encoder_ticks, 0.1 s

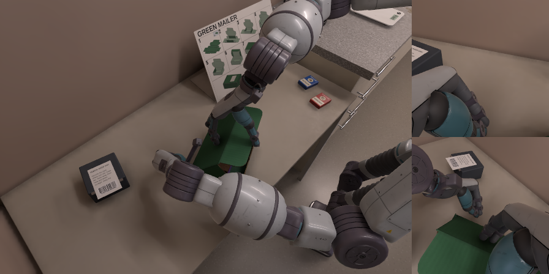R joints 81 -8 -87 88 57 -83 86, 475 404 1004, -39 11 -91, 90 24 -36, 105, tips 22 -3 153, 30 117 155, 7 126 154. L joints 16 28 22 90 56 -77 10, 618 493 864, 2 -59 -81, -96 -24 16, 0, tips 20 -54 152, 29 -64 155, 5 -61 152. Torso joints 554. Base. Camera 284 819 1628, 34 -48 -81, -81 -59 0
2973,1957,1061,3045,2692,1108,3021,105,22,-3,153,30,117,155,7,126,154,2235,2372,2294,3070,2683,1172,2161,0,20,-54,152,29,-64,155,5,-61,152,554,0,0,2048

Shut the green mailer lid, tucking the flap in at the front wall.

2996,1951,1060,2994,2804,1115,2987,91,22,3,154,30,115,155,6,119,155,2235,2372,2294,3070,2683,1172,2161,0,26,-83,137,29,-41,144,7,-55,149,554,0,0,2048
